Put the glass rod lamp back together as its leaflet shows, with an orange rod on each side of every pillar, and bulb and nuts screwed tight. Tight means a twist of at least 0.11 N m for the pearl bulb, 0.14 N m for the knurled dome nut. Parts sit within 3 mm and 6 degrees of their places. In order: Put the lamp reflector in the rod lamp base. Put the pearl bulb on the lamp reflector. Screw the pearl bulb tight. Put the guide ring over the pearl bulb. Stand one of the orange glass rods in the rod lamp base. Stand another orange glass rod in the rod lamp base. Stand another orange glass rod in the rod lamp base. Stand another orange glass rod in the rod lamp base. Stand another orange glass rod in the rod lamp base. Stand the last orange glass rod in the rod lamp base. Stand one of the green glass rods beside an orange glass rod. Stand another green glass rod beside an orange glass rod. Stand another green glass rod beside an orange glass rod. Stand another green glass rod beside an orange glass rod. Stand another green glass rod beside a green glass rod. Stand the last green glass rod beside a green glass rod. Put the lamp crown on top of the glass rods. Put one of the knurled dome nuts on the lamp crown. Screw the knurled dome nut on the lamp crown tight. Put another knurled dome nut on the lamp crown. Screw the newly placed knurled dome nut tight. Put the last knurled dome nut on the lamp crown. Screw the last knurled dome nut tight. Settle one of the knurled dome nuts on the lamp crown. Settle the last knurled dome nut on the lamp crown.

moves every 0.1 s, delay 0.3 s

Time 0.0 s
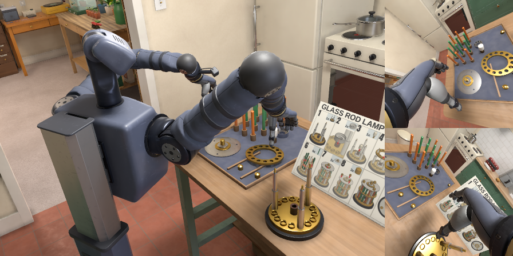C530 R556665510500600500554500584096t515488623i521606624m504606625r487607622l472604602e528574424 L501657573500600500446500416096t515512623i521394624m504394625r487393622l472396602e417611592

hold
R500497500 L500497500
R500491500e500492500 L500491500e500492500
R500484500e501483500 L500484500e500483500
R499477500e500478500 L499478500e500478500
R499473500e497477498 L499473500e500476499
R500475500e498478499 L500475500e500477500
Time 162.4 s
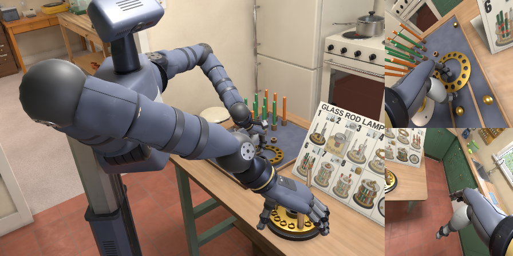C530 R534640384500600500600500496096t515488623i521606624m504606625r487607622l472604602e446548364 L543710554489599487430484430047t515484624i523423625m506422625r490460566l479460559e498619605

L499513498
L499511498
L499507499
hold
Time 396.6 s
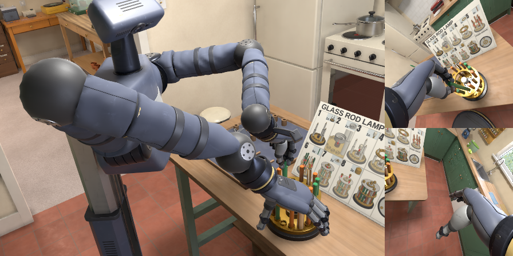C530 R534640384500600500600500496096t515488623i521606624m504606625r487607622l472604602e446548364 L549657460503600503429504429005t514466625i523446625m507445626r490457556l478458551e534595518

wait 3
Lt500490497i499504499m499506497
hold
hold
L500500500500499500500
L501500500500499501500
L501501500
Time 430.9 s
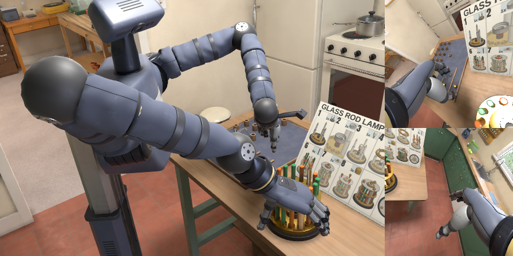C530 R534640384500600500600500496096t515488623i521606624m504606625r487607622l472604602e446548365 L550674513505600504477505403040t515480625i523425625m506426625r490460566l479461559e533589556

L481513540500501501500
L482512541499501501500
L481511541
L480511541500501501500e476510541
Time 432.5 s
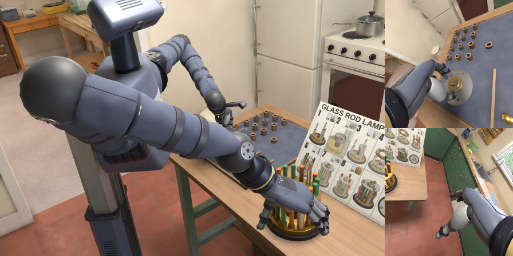C530 R534640384500600500600500496096t515488623i521606624m504606625r487607622l472604602e446547364 L515697582500600501470501404040t515480625i523425625m506426625r490460566l479461559e471610617

L497528508
L499525503
L500520501
L500515501
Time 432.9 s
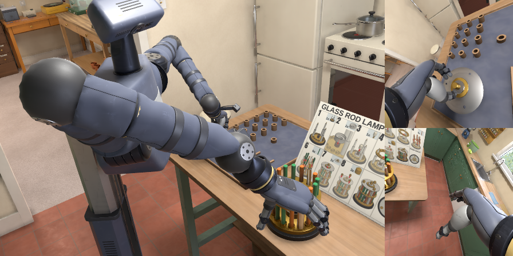C530 R534640384500600500600500496096t515488623i521606624m504606625r487607622l472604602e446548365 L512705589500600500470500405040t515480625i523425625m506426625r490460566l479461559e467611618

L500509501
hold
hold
L500500500
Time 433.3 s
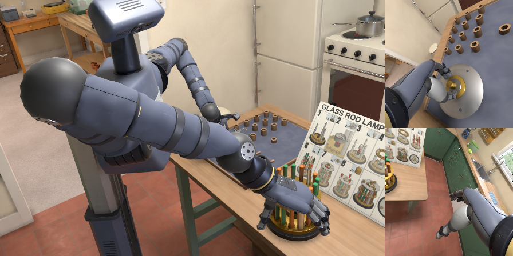C530 R534640384500600500600500496096t515488623i521606624m504606625r487607622l472604602e446548365 L512715590500600500470500405040t515480625i523425625m506426625r490460566l479461559e473614616

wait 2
L499499500t500494500i500505500m500505500
L498498500e495502501
L498499500t500494500m500505500
Lt500495500i500505500m500505500
Lt500495500i500505500m500505500
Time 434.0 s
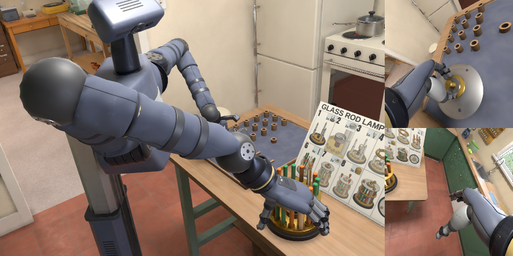C530 R534640384500600500600500496096t515488623i521606624m504606625r487607622l472604602e446548365 L512715590500600500470500405033t515477625i523429625m506429625r490460566l479461559e473614616

Lt500495500m500505500
Lt500495500i500505500m500505500
Lt500500499i500505500m500505500
Li500505500m500505500
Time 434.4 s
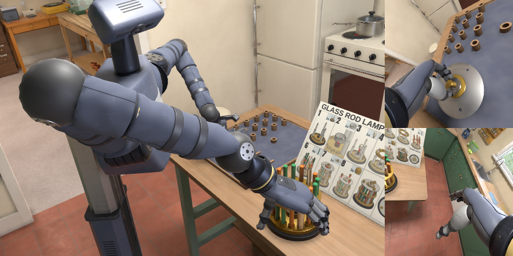C530 R534640384500600500600500496096t515488623i521606624m504606625r487607622l472604602e445548365 L511715590500600500470500405022t515471625i523434625m506435625r490460566l479461559e472615616

Li500505500m500505500
Lt501496499i500502499m500502499
Lt501486497i499504498m500504497r500499498l500500499
Lt502477494i499507497m499507496r500500497l500500497
Lt502477492i498509496m499509495l501500497
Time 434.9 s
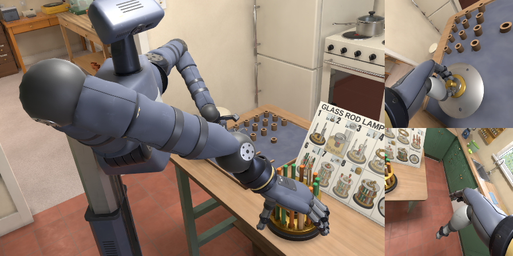C530 R534640384500600500600500496096t515488623i521606624m504606625r487607622l472604602e445548365 L511715590500600500470500405017t515472624i524440626m506440626r490460566l479461559e472615616

Li498511496m499510495r500500497
Lt501486496i498508498m500508497r500500497l501499498
L500499500l500500498
Lr500500497l500500498
L500499500m500507497l500500498
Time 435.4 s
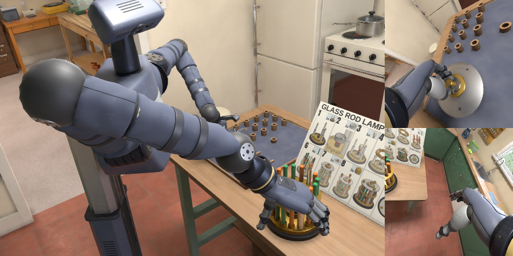C530 R534640384500600500600500496096t515488623i521606624m504606625r487607622l472604602e445548365 L511715590500600500470500405013t515468624i523439625m506440625r490460563l479461556e472615616

L499493499
L499486499i499508497r500499497l500499498
L499478499
L500472499500501500500
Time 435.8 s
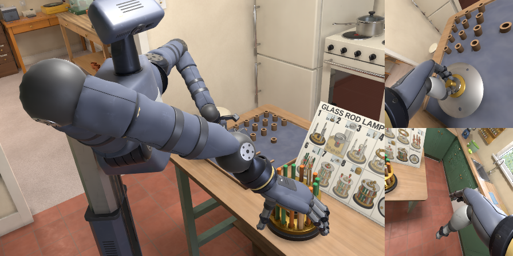C530 R534640384500600500600500496096t515488623i521606624m504606625r487607622l472604602e445548365 L511715590500600500470500405014t515468624i523439625m506440625r490460560l479461554e471614617

L502472493500503500500t501483494i499509497m500508497r499499499l500499499
L506477486500505500500t502480493i499510497m500509496
L511485479500507500500t502478492i498511496m500510495r500499499l500499499
L514491474500508500500r500498499
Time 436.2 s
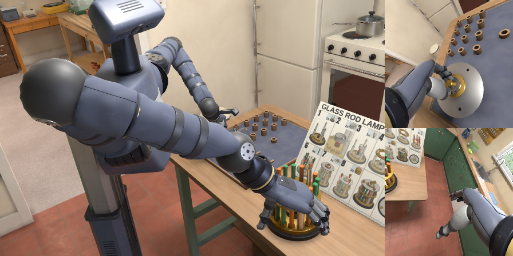C530 R534640384500600500600500496096t515488623i521606624m504606625r487607622l472604602e445548365 L511705589500600500469500405014t515469624i524439625m506440625r490459557l479460552e464611618

L517494469500510500500
L518494465500512500500
L518493461500513500500
L517491460500514500500
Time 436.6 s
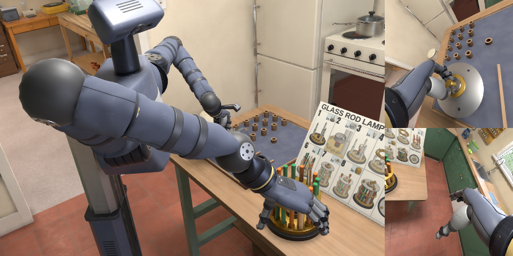C530 R534640384500600500600500496096t515488623i521606624m504606625r487607622l472604602e445548365 L516699580500600500458500409013t515468624i524440625m507440625r490458556l478459551e472613616

L516490460500514500500
L517488462500514500500
L517487466500514500500
L515487469499514500500
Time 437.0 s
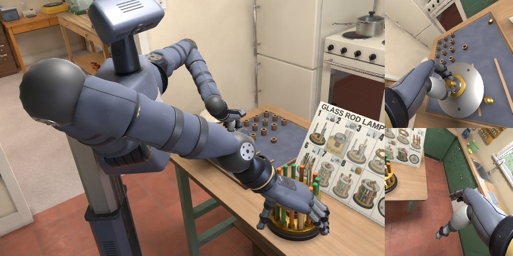C530 R534640384500600500600500496096t515488623i521606624m504606625r487607622l472604602e445548365 L525696563500600500441500419013t515468624i524440625m507440625r490457556l478458551e488616611

L514485469499513500500
L514481468500513500500e524493484
L512480469500514500500
L510481471500514500500
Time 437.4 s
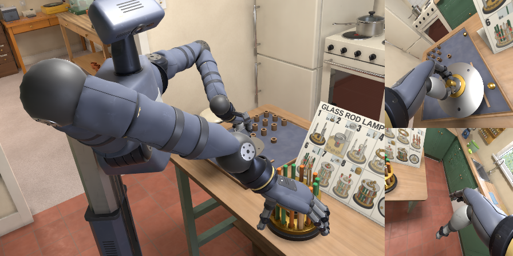C530 R534640384500600500600500496096t515488623i521606624m504606625r487607622l472604602e445548365 L532691548500600500425500433013t515468624i524440625m507440625r490457556l478458551e499616605

L509480474500513500500
L509479475499513500500
L508479476499514500500
L508479477500513500500
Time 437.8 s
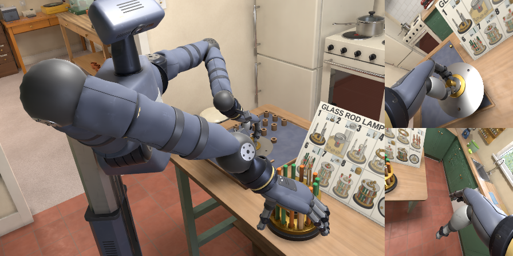C530 R534640384500600500600500496096t515488623i521606624m504606625r487607622l472604602e445549365 L537683535500600500413500450013t515468624i524440625m507440625r490457556l478458551e507612599

L506480477500513500500
L506480475499513500500
L507480475499513500500
L509480475500513499500
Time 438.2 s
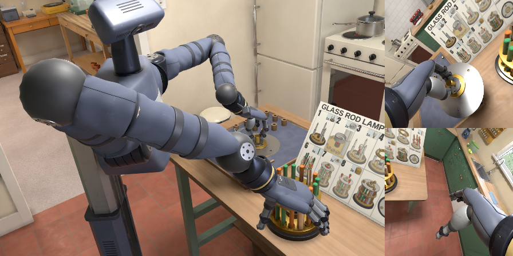C530 R534640384500600500600500496096t515488623i521606624m504606625r487607622l472604602e445548365 L541674525499600500405499468013t514468624i524440625m507440625r490457556l478458551e512608595

L510481473500513499500e512486485
L512482470500513500500
L512484466499513500500
L512487463499512500500
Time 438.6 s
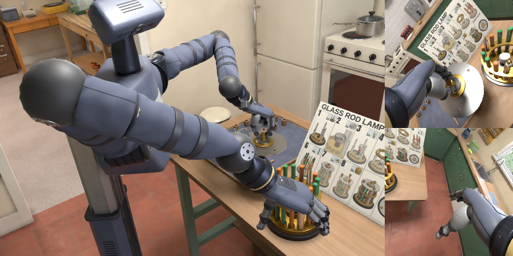C530 R534640384500600500600500496096t515488623i521606624m504606625r487607622l472604602e446548365 L545666514500600500401500488013t514468624i524440625m507440625r490457556l478458551e517602590

L512491461500511500500
L512494460500511500500t504478492m499510496
L513497459499511500500
L514498459499510499500
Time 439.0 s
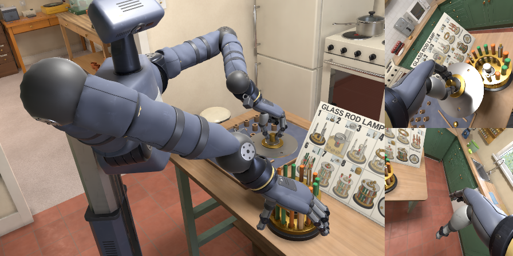C530 R534640384500600500600500496096t515488623i521606624m504606625r487607622l472604602e446548365 L551660499499600500400499507013t514468624i524440625m507440625r490457556l478458551e524599579

L512499463500508499500
L510500469500507500500
L507503475499506500500
L506507482499505500500
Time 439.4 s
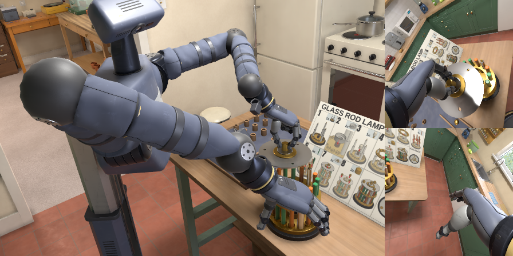C530 R534640384500600500600500496096t515488623i521606624m504606625r487607622l472604602e446548365 L557659481500600500403500522013t515468624i524439625m506440625r490457556l478458551e531599566

L503510490
L501510497
L499506500
hold
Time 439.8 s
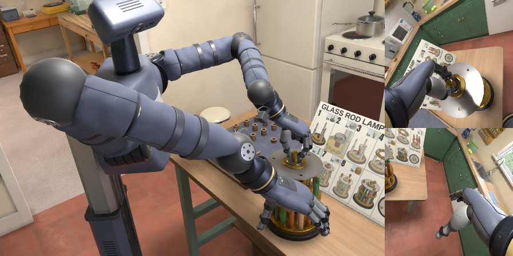C530 R534640384500600500600500496096t515488623i521606624m504606625r487607622l472604602e446548365 L560661472499600500405499530013t515468624i524439625m506440625r490457556l478458551e533601560

L499499500500500499500
hold
hold
hold
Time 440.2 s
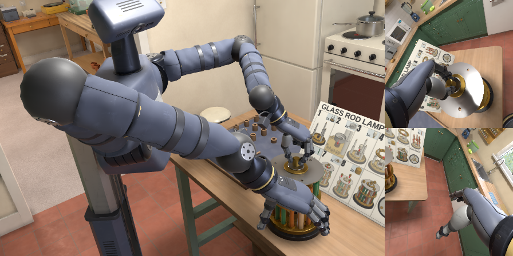C530 R534640384500600500600500496096t515488623i521606624m504606625r487607622l472604602e446548365 L561664471499600500405499530013t515468624i524439625m506440625r490457556l478458551e533602559

hold
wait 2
L500501500
L500502500500499499500
L500503500
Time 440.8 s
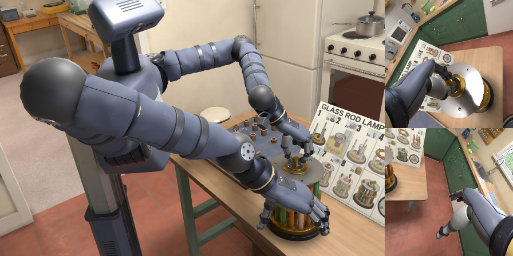C530 R534640384500600500600500496096t515488623i521606624m504606625r487607622l472604602e446548365 L561664471500600500405500530013t515468624i524439625m506440625r490457556l478458551e533602559

L499503500500499499500t502479492
L499504500500498499500
L499503500
L500501501
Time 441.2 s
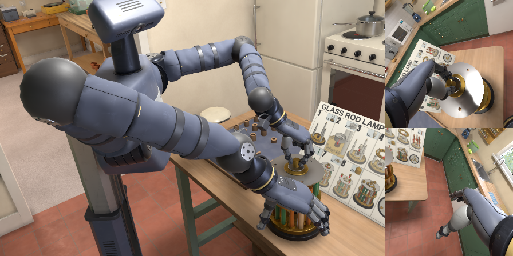C530 R534640384500600500600500496096t515488623i521606624m504606625r487607622l472604602e446548365 L561665471501600500404501529013t515468624i524439625m506440625r490457556l478458551e534603559

L500500501
hold
hold
hold
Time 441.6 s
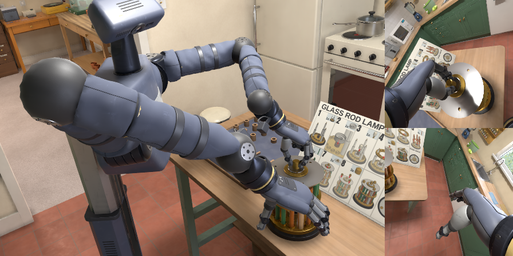C530 R534640384500600500600500496096t515488623i521606624m504606625r487607622l472604602e446548365 L561667471501600500404501528013t515468624i524439625m506440625r490457556l478458551e534604558

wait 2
L499500500
L499501500500499499500
L499502500
L499502500
L499502501
L499502501500500499500
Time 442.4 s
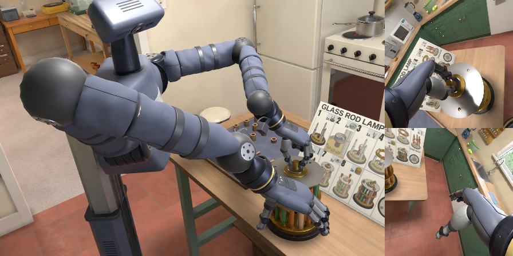C530 R534640384500600500600500496096t515488623i521606624m504606625r487607622l472604602e446548365 L560667471502600500404502527013t515468624i524439625m506440625r490457556l478458551e534605558

hold
hold
hold
hold
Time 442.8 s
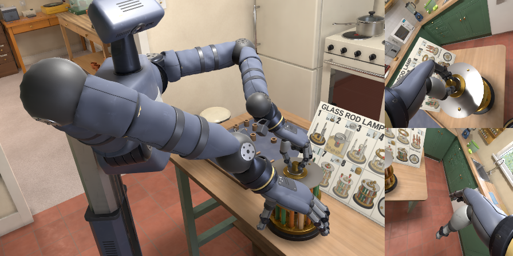C530 R534640384500600500600500496096t515488623i521606624m504606625r487607622l472604602e446548365 L560669471503600500404503527013t515468624i524439625m506440625r490457556l478458551e534605558

hold
L500500500
L500502500
L500503500
L500503500
L500503500
L500503499
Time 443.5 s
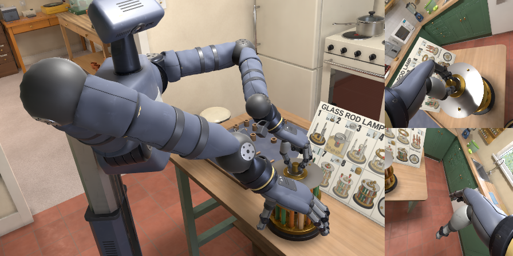C530 R534640384500600500600500496096t515488623i521606624m504606625r487607622l472604602e446548365 L560670471503600500404503527013t515468624i524439625m506440625r490457556l478458551e534606558

L500503499500499500500
L500503500
hold
hold
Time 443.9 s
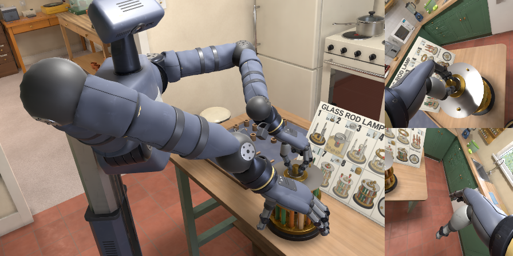C530 R534640384500600500600500496096t515488623i521606624m504606625r487607622l472604602e446548365 L561671471503600500404503527013t515468624i524439625m506440625r490457556l478458551e534607557

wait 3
L500502501t501489497i499505498m500505498
Lt500501500i500501500m500501500
Lt500501500i500498500m500498500
Lt500503500i500497500m500497500
Lt500503500i500496500m500496500
Lt500508500i500492500m500491500r500501502l500501501
Lt500508500i500492500m500491500r500500504l501503503
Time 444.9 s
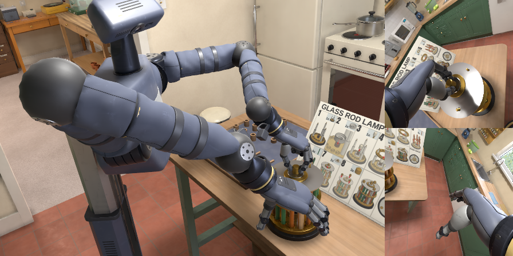C530 R534640384500600500600500496096t515488623i521606624m504606625r487607622l472604602e446548365 L561672471503600500404503526017t515470624i524438625m506438625r490457556l478458551e534607557

Lr500501503l500502505
Lr500502506
Lr500502505l500500503
Lr500500504l500499503
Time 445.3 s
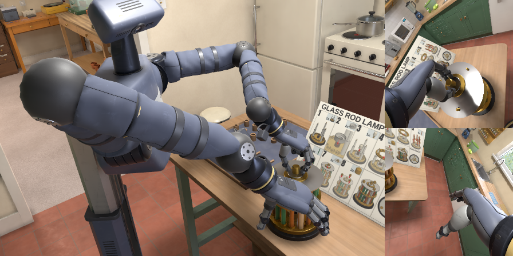C530 R534640384500600500600500496096t515488623i521606624m504606625r487607622l472604602e446548365 L561672471503600500404503526033t515477624i524430625m507429625r490458559l479461553e534607557

Lr500500502
Lr500500502l501500502
hold
hold
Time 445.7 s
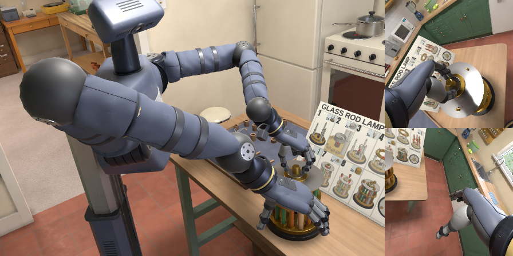C530 R534640384500600500600500496096t515488623i521606624m504606625r487607622l472604602e446548365 L561672471503600500404503526036t515479624i524428625m507428625r490459564l478461557e534607557

L500494499l500500501
L500487499
L500481501
L499480504
L496482509500497500500
